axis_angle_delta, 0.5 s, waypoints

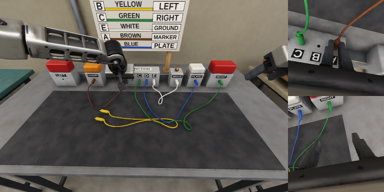R 449 -384 172, 50 -1 -86, -2 -100 0, 66. L 587 95 53, 49 -1 -87, 1 100 0, 11. Base. Head 0 43. Camera 123 0 387, 73 0 -68, 0 -100 0

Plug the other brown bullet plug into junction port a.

right position: 0.0 0.0 0.0
left position: 0.6 0.0 0.1; rotation: -0.07 -0.99 0.09 0.4; gripper: 0.0
